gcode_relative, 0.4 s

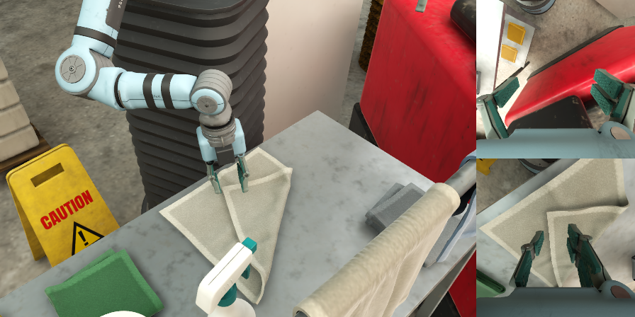R 298 -370 65, 9 6 -99, 80 59 11, 43. L 553 212 263, 0 0 -100, 0 100 0, 120. Camera 569 -896 714, -31 65 -70, 91 42 -1

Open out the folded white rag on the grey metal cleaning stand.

T1 G91 G1 X8.0 Y-13.2 Z-36.5 A-0.5 B1.3 C1.5 S42.6
T2 G91 G1 X0.1 Y0.0 Z0.0
